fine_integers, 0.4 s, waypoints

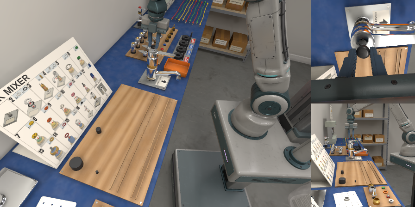R 477 -314 212, 0 1 -100, -95 30 0, 23. Camera 499 431 641, -6 -66 -75, -100 -1 9
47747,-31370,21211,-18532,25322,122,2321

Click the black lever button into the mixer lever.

47723,-32295,19961,-18552,25335,45,1434
